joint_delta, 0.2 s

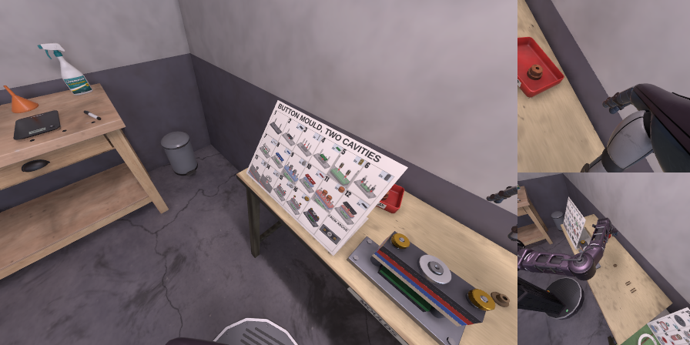R joints 106 71 -105 95 -102 56 -152, 544 -356 199, 1 -1 -100, 100 1 1, 81, tips 12 -10 103, 20 89 104, 6 89 105, -9 33 55, -18 33 49. Torso joints 677. Base. Camera 123 31 559, 63 30 -72, 43 -90 0

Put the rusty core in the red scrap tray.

R506518504507506510488500t500500500i500500500m500500500r500500500l500500500
